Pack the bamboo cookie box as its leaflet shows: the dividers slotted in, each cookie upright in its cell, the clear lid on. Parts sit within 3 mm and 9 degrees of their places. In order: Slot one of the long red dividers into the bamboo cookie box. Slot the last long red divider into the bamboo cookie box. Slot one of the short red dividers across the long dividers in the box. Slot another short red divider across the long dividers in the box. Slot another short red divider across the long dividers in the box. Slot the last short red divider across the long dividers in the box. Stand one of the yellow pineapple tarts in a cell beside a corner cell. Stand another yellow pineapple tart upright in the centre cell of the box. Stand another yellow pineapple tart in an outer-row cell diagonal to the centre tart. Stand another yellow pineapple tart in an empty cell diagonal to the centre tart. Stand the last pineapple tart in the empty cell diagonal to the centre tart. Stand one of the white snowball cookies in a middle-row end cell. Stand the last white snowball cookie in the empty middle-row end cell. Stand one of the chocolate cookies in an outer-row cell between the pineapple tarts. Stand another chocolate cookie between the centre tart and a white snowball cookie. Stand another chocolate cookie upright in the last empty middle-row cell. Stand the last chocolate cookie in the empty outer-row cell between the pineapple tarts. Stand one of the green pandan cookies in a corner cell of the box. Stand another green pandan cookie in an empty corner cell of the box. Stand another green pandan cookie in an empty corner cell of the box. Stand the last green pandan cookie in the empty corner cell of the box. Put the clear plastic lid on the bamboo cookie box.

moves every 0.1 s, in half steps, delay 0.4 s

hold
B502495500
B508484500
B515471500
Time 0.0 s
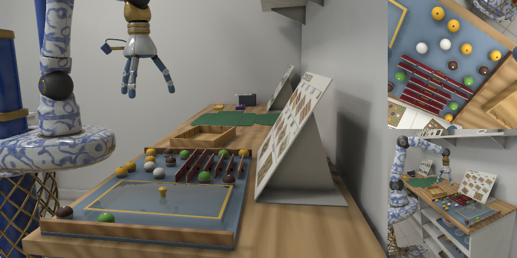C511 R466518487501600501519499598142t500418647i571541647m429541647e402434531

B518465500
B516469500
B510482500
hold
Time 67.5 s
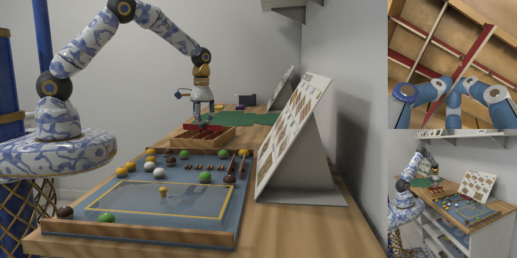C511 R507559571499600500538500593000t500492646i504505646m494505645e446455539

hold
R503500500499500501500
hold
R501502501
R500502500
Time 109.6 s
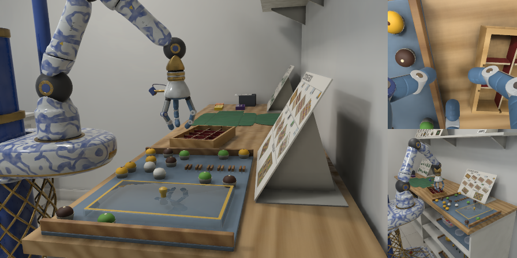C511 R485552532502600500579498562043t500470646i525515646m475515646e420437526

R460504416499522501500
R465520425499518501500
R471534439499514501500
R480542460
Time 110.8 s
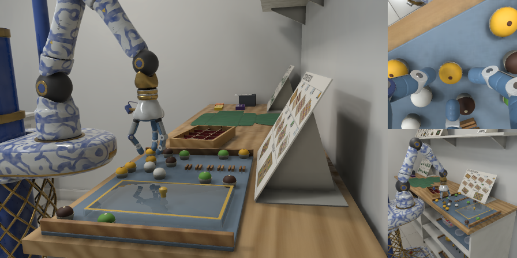C511 R468563498502600500593498536043t500470646i525515646m475515646e419438516

R499506499
R496508499
R497510500
R500512500
R500514500
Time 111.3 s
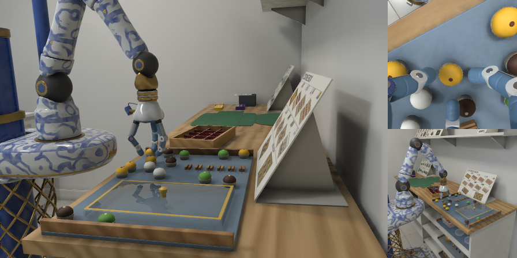C511 R468564498502600500593498536043t500470646i525515646m475515646e419438516

R500514500
R500510500
hold
hold
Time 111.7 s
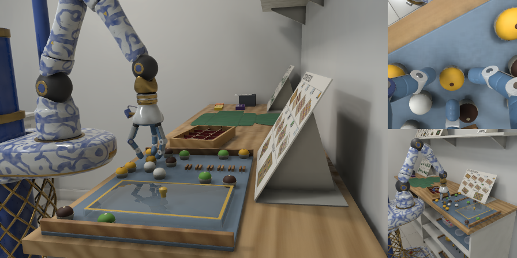C511 R468566498502600500593498536043t500470646i525515646m475515646e421439515

hold
Rt500504500i496498500m503498500
hold
Rt500504500i496498500m503498500
Rt500504500i496497500m504498500
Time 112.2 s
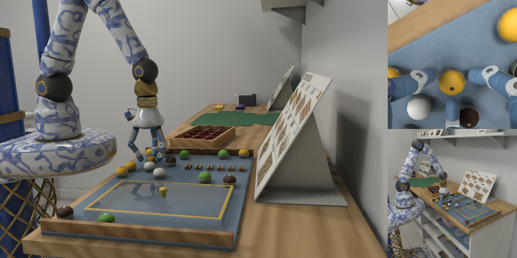C511 R468568498502600500593498536043t500470646i525515646m475515646e422439515

Rt500504500i496497500m503498500
Rt500504500i496497500m504498500
Rt500504500i496498500m504498500
Rt500504500i496498500m504498500
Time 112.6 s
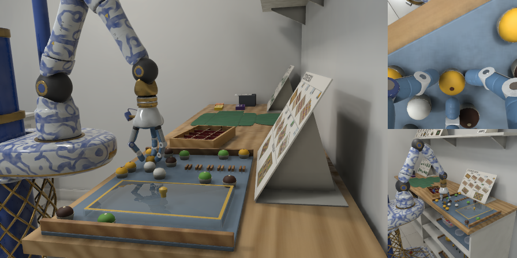C511 R468568498502600500593498536034t500475646i521513646m478513646e422439515

Rt500501499i498499499m501499499
Rt500503498i494496497m505497497
Rt500504498i493496496m506496497
Rt500505498
Rt500504499i495498498
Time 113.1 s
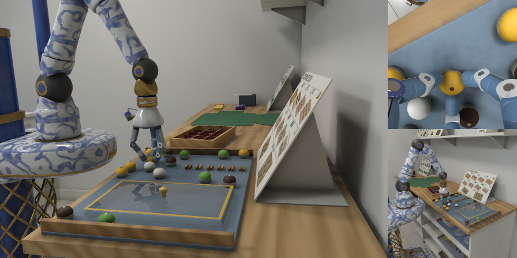C511 R468567498502600500593498536026t500479647i518510647m481511647e422439515

R500498500i497498499
R501494499
R501488499
R500480500t500503499i496498499m504497498
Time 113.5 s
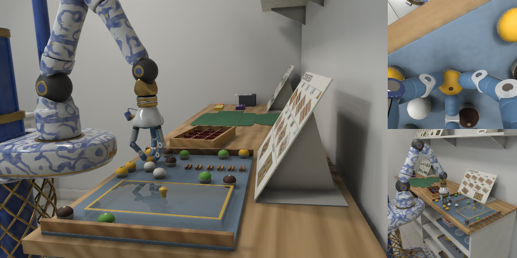C511 R468567498502600500593498536021t500481645i515508645m483510645e422439515

R500474500i496498499m503498499
R500474500t500503499i496498498m504498499
R500500500t500498502i503502503m497502503
Rt500500502i501501503m499501503
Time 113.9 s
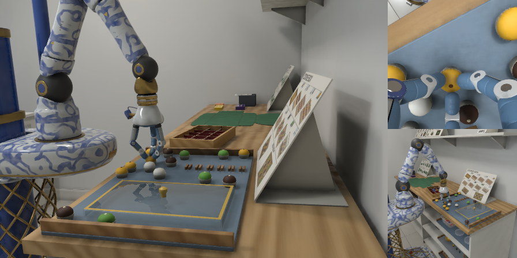C511 R468565498502600500593498536014t500483645i512507644m487508644e420438516

Rt500501502m500500503
Rt500504501i497498501m503498501
Rt500505500i496498500m504497500
Rt500505500i495497500m505497500
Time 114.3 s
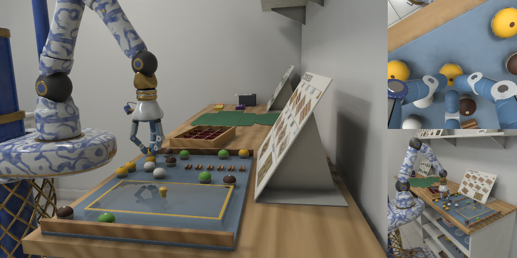C511 R468564498502600500593499536014t500483646i512507646m487508646e419438516

Rt500505500i495497500m505497500
R500500500t500501500i499500500m501500500
R501500499t500492500i508505500m493504500
Rt500486499i513508499m488507499
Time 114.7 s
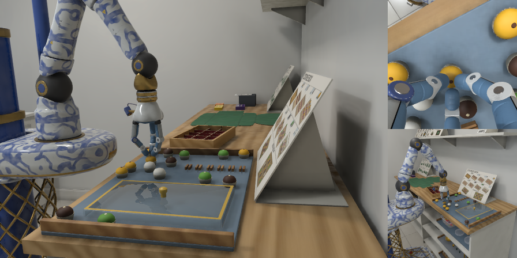C511 R468564498502600500593498536005t500489647i509505647m490505647e419438516

R501500499t500483500i517509500m484509500
Rt500487500i513507500
R500504500m492505500
R500508500
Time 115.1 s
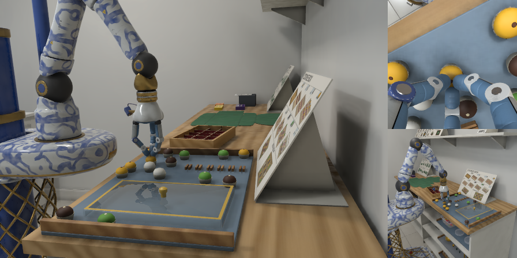C511 R468564497502600500593498536015t500483647i513507647m487507647e419438516

R500512500
R500512500
R500514500
R500514500
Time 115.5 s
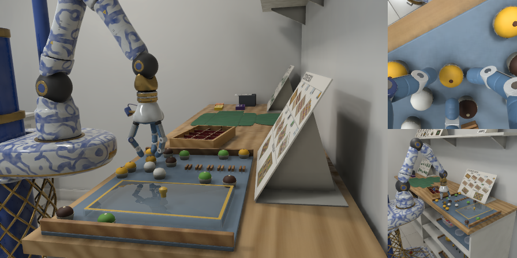C511 R468565497502600500593498536042t500471647i525514647m475514647e420438516

R500512500
R500510500
R500506500
hold
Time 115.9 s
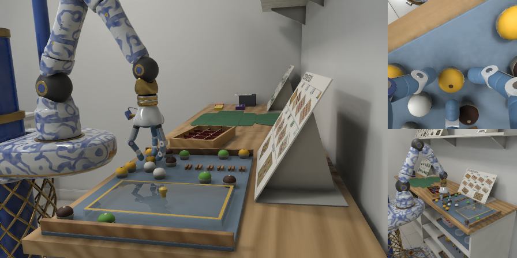C511 R468567497502600500593498536043t500470647i525514647m474515647e422440515

hold
R497500500t500504500i496498500m503498500
R496500499t500505500i495498500m504498500
Rt500505500i495498500m504498500
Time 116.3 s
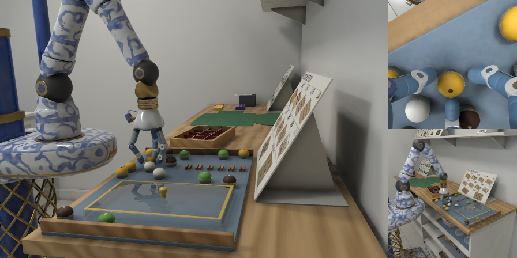C511 R468569497502600500593498536043t500470647i525514647m474515647e423440514

Rt500505500i495497500m504498500
Rt500505500i496497500m504497500
Rt500505500i496497500m504497500
Rt500501499i498498499m502499499
Rt500504498i494496497m506497497
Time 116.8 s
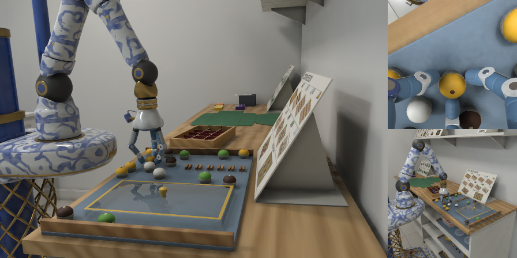C511 R468569497502600500593498536033t500476647i521512647m478513647e423440514

Rt500507497i491494495m509495496
Rm508495496
Ri492496496
hold
hold
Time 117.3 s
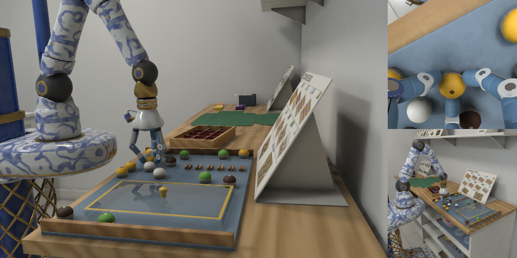C511 R468569497502600500593498536028t500478647i519511647m480511646e423440514

R501494499
R501490499t500504498i495497498m505497498
R499482499
R499478499
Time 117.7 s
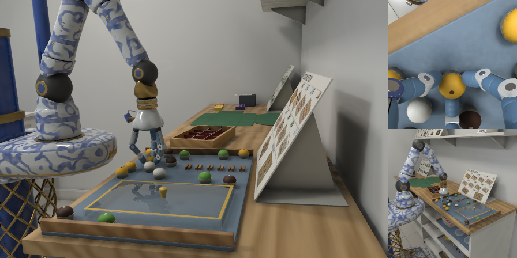C511 R468569497502600500593498536028t500478647i518511646m480511646e423440514

R500474500
R500476500
R499480501
R499488501
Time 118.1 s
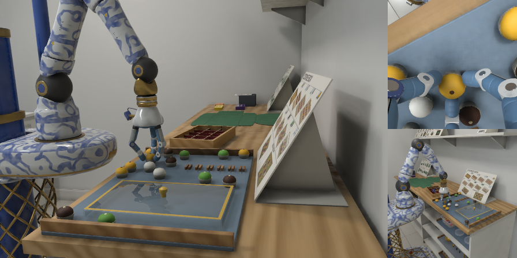C511 R468566497502600500593498536028t500478646i519511646m480511646e420439515

R500494500
hold
hold
hold
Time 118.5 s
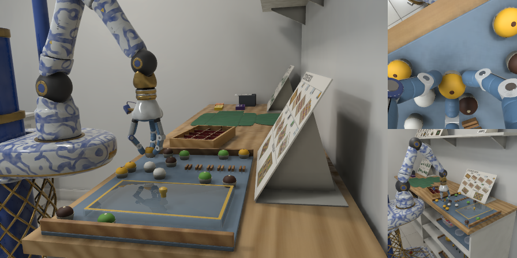C511 R468562497502600500593498536028t500478646i519511646m480511646e417437517

R500494506
R503488511
R507480519
R511474529
R516470542500498500500
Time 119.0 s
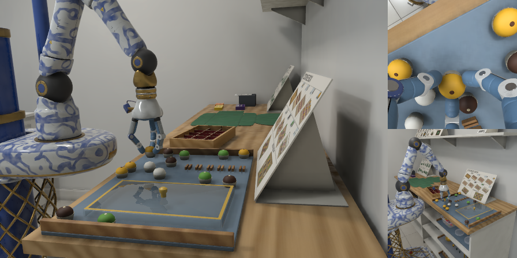C511 R468561497502600500593498536028t500478646i519511646m480511646e417437517

R520470556500496500500
R526476572500494500500
R531486585501494501500
R534496590501492501500
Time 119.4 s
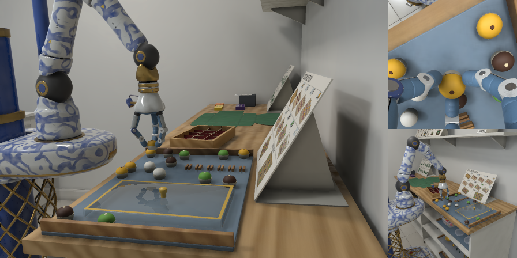C511 R470556503502600499593498536028t500478646i519511646m480511646e414436520

R536500592500492500500t500505498i494496498m506497498
R537500593501490499500
R536500592501490499500i495497498m505498498
R533500592503490500500i494496497m506497497
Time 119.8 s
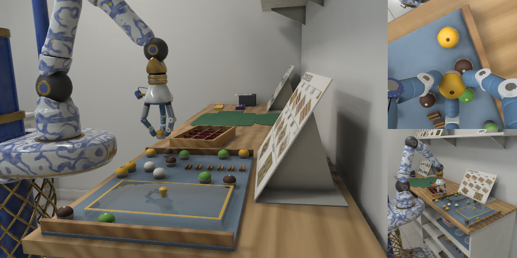C511 R476553520501600499591499540028t500478646i519511646m480511646e415435525

R533500592501492499500t500506498i493496497m507496497
R534498593501492499500
R536498592501492499500i492495497m508496497
R536498592501490499500
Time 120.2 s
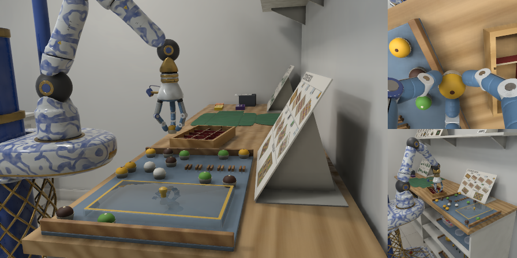C511 R484553539501600499588499547028t500478646i519511647m480512646e421438530

R536498594500490500500
R535500596500490500500
R532502596501492499500
R530502592501492499500
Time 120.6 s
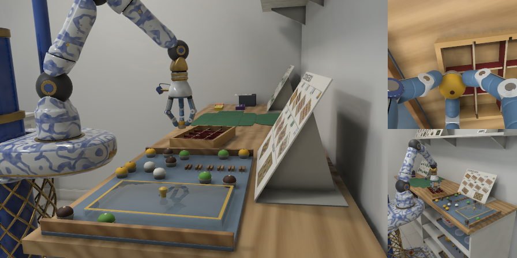C511 R491552559502600500585499552028t500478646i519510647m480512646e429442536

R529504588501492499500
R526516572501492499500
R521528554
R512534535501498499500
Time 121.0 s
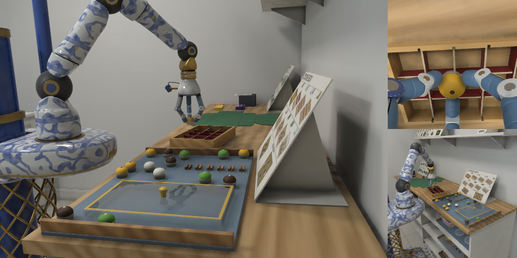C511 R498553579501600499582499557028t500478646i519510647m480512646e437448544

R505536521i492496496m507495497
R503528511
R504518504
R501508501
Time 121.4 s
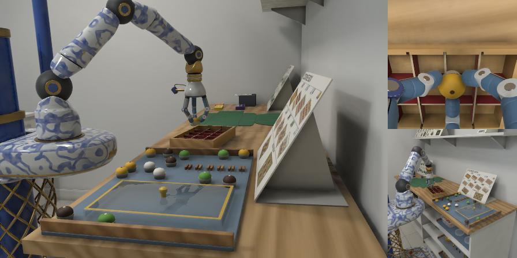C511 R502558591501600499580499560028t500478646i519510647m480512646e443455551

hold
hold
hold
R500500500
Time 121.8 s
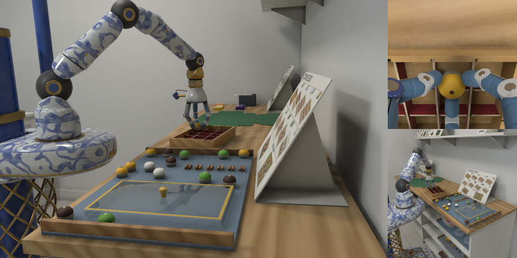C511 R503562593502600500580499560028t500478646i518510646m480511646e445458552

R500504503
R500508506
R499510504
R499510501
R500508500i494497497m506497498
R501508499t500504498i495498498m505497498
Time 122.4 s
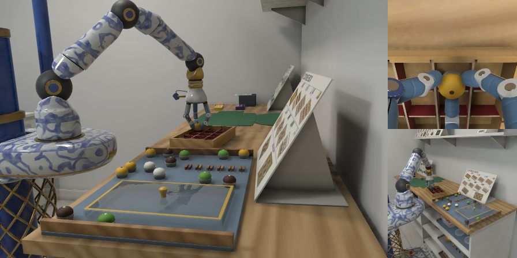C511 R503563593502600500580498560028t500478646i518510646m480511646e445458553

R501506499
R499504499
hold
R500500500
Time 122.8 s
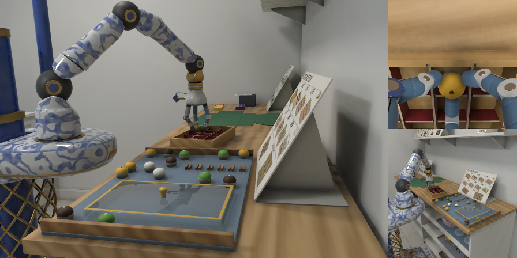C511 R503565594502600500580498560028t500478646i518511646m480511646e446459553

hold
hold
Rt500504499i496498498m504498498
Rt500501500i498499500m502499500
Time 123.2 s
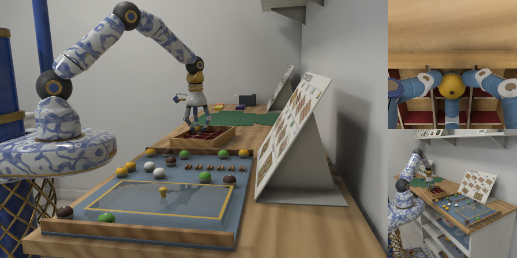C511 R503566594502600500580498560028t500478646i518511646m480511646e446459553

Rt500499500i501500500m499500500
Rt500499500i501501500m499500500
Rt500498500i502501500m498501500
Rt500498500
Ri503501500
hold
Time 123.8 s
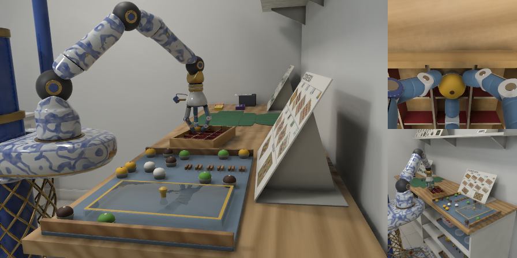C511 R503566594502600500580498560030t500477646i519511647m479512647e446459553

Rt500499500i502501500
Rt500499500
Rm500501500
hold
hold
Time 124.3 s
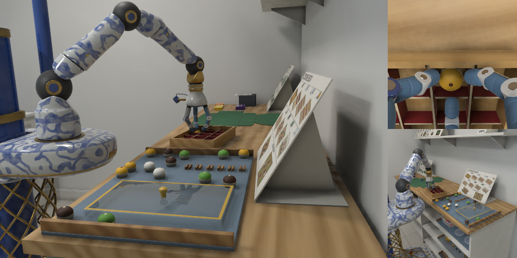C511 R503566594502600500580498560036t500474646i523513647m477513647e446459553

R500494500
R500486500
R500474500
R500468500
R500472500
R500482500
R500492500
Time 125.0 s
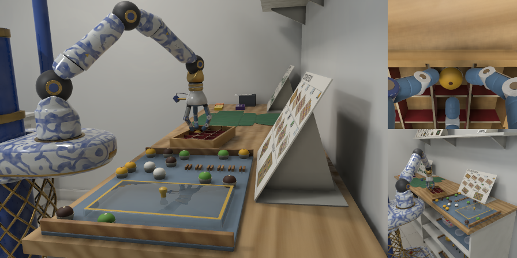C511 R503564594502600500580498560036t500474646i523513647m477513647e445458553

hold
hold
R497494492t500497500i503501500m498501500
R493488483i503502500m497501500
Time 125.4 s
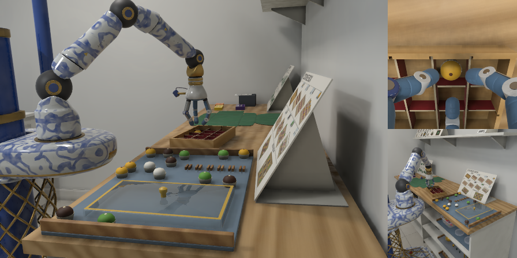C511 R503559594502600500580498560036t500474646i523513647m477513647e444456552

R486480471
R482476460i501501500
R476474440500504500500
R469476424500506500500
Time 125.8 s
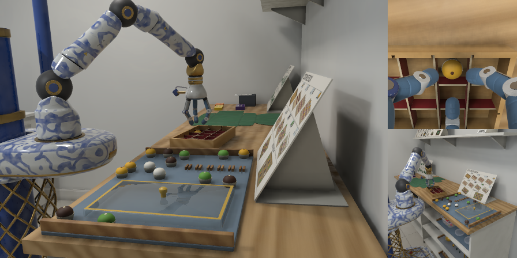C511 R503558592502600500580498560040t500472646i524514647m476514647e443455551

R464484414499508501500
R463492410499510501500
R462500411499512501500
R459502411500512503500
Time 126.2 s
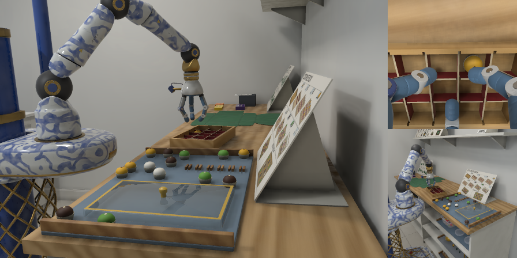C511 R498553581503600500581497559042t500471646i525515647m474514647e436448544

R459500411500512503500
R461498408499512501500
R461498408499512501500
R460500410499512501500
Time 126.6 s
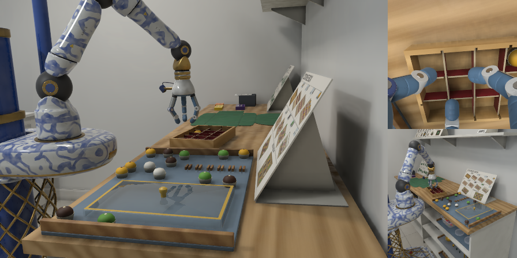C511 R490552562502600500585498552042t500471646i525515647m474514647e428441536

R460500410500512500500
R461500408500514500500
R461500408499512501500
R461498408499512501500
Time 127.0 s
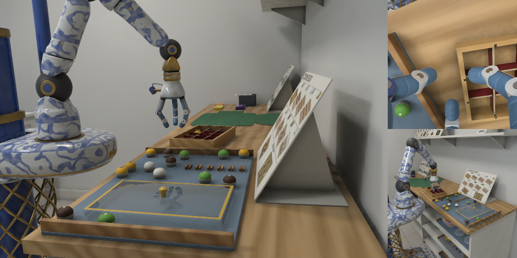C511 R481552543502600500590498544042t500471646i525515647m474514647e419437530

R459498409499512501500
R457498410499512501500
R457500410499512501500
R459502411499512501500
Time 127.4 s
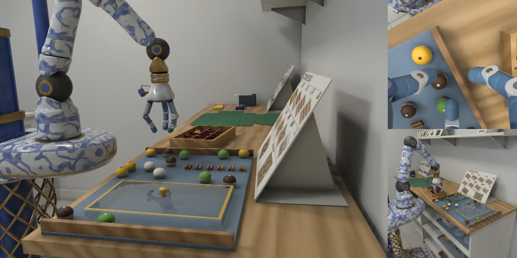C511 R473552524502600501593498536042t500471646i525515647m474514647e412434526

R459500409497514500500
R460502410497512500500
R466516418499510501500
R474534431499508501500
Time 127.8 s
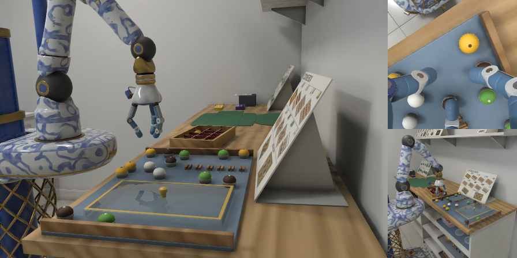C511 R464552505502600501596498528042t500471646i525515647m474514647e407433523

R483544453499506501500
R489544474
R495534488
R498522493
